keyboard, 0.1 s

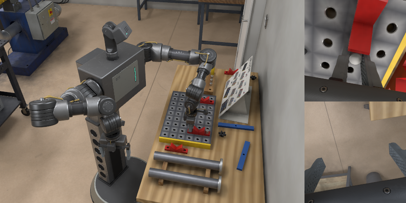R -203 1066 904, 0 100 0, 99 0 -16, 110. L 192 1321 1321, 0 100 0, -23 0 -97, 20. Base. Camera 2238, -2 64 77, 100 3 0

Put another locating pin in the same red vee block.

L> z14
